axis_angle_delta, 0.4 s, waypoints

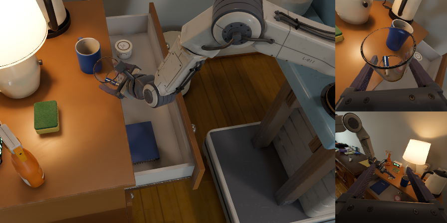R 458 -315 1196, 82 57 -9, 58 -81 8, 80. L 808 -148 894, 44 -74 -51, -65 -66 39, 74. Camera 839 517 1675, -18 -53 -82, -97 22 7

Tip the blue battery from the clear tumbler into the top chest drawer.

right position: 0.0 0.0 0.0
left position: -6.3 -1.6 -2.2; rotation: -0.52 0.83 0.21 18.1; gripper: 6.4
